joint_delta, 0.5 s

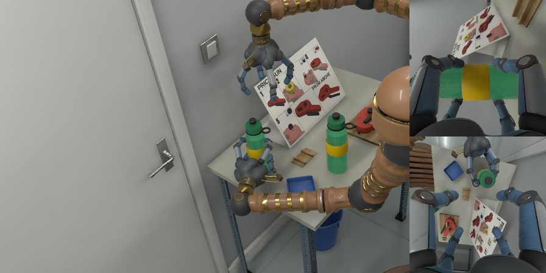R joints 24 88 -79 93 88 -100 106, 696 -16 380, 1 1 -100, 80 -60 0, 122, tips 0 -71 179, 70 0 179, 0 70 179, -71 0 179. L joints -50 26 84 82 63 -95 -50, 725 55 116, 44 -90 -1, -64 -30 -71, 96, tips 0 59 178, 55 1 178, -2 -56 178, -59 -2 178. Torso joints 438. Base. Camera -222 1047 1363, 60 -48 -64, -73 -66 -19

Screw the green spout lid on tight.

R583521488572537511400514t500492500i510500500m500509500r491500500 L505497495488503505490485t500488497i485490496m511515496r515512496 T508 B500500500
